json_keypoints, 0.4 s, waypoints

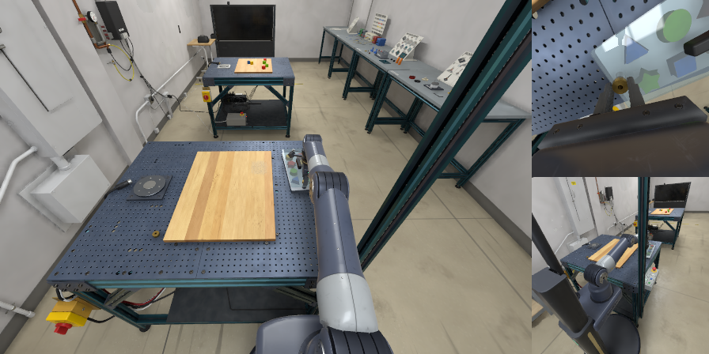R 751 -41 72, 0 0 -100, 99 -13 0, 26. Base. Head 0 43. Camera 25 153 776, 73 0 -68, 0 -100 0
{"arm": {"points": [751.3, -40.7, 191.5, 728.3, -37.7, 71.5, 774.4, -43.9, 71.5]}, "base": [0.0, 0.0, 0.000], "head": [0.001, 0.750]}

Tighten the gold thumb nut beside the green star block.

{"arm": {"points": [750.3, -38.8, 191.0, 740.8, -22.9, 70.9, 761.0, -55.6, 71.1]}, "base": [0.0, -0.1, 0.000], "head": [-0.008, 0.750]}
